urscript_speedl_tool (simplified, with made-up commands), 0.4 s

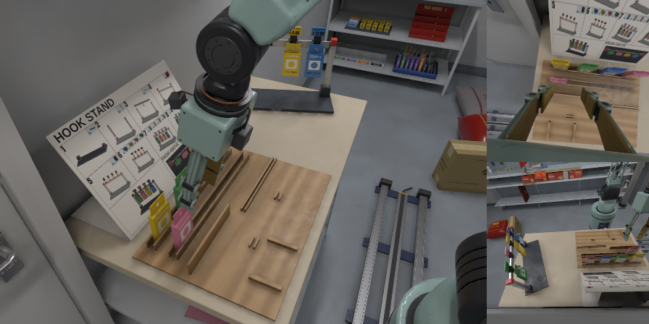R -84 505 513, -22 97 14, 43 -3 90, 74. Base. Camera 1529, 1 64 76, 100 -1 0

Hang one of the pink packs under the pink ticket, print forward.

speedl(in_tool([-0.002, -0.064, 0.026, 0.02, 0.00, -0.01]), a=5)
rq_move(148)
set_base([0.000, 0.000, 0.000])
